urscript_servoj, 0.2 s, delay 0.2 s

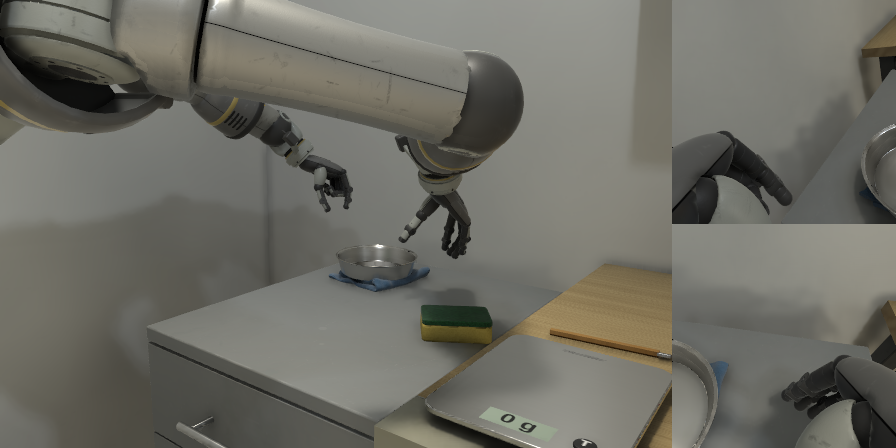R joints 101 41 -85 82 -115 58 -101, 772 -162 816, -10 44 -89, 89 -37 -28, 80, tips 13 -8 104, 18 84 106, 3 86 105, -10 86 103, -23 84 88. L joints 120 11 -147 32 12 41 132, 865 108 835, -12 -33 -94, -86 50 -7, 15, tips 12 -20 105, 13 -59 105, 5 -36 62, -8 -34 55, -18 -33 50. Torso joints 146. Camera -64 -654 1046, 76 62 -20, 63 -77 0
servoj([1.7715, 0.7176, -1.4760, 1.4322, -2.0158, 1.0049, -1.7711]) # right
rq_move(1) # right
set_thumb([0.013, -0.008, 0.104]) # right
set_index([0.018, 0.084, 0.106]) # right
set_middle([0.003, 0.086, 0.105]) # right
set_ring([-0.010, 0.086, 0.103]) # right
set_little([-0.023, 0.084, 0.088]) # right
servoj([2.0862, 0.1988, -2.5615, 0.5651, 0.2130, 0.7159, 2.3030]) # left
rq_move(206) # left
set_thumb([0.012, -0.020, 0.105]) # left
set_index([0.013, -0.059, 0.105]) # left
set_middle([0.005, -0.036, 0.062]) # left
set_ring([-0.008, -0.034, 0.055]) # left
set_little([-0.018, -0.033, 0.050]) # left
set_torso([0.146])

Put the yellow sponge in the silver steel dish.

servoj([1.7684, 0.8393, -1.5094, 1.5743, -2.0492, 0.9353, -2.0073]) # right
set_thumb([0.013, -0.008, 0.105]) # right
set_index([0.018, 0.086, 0.106]) # right
set_ring([-0.010, 0.086, 0.102]) # right
set_little([-0.023, 0.085, 0.088]) # right
servoj([2.0856, 0.1993, -2.5605, 0.5656, 0.2136, 0.7147, 2.3003]) # left
rq_move(208) # left
set_index([0.012, -0.059, 0.106]) # left
